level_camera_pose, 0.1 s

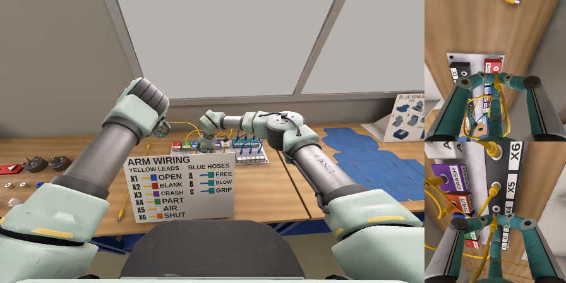R -34 593 495, -13 98 15, -44 8 -89, 7, tips 0 -13 144, 10 6 143, -8 6 142. L -266 528 565, 11 97 20, -65 -8 76, 7, tips 0 15 144, 9 -4 144, -9 -4 144. Base. Head 0 46. Camera 682, 0 72 69, 100 0 0
R491648374487598515456508411007t500500500i500500500m500500500 L434632391511597520435492576007t500500500i500500500m500500500 B500500500 E500500

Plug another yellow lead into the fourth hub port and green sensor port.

R491649375488598517456510411021t500525483i471483475m527483475 L434633391511597520435492576022t500472480i478518481m523524477
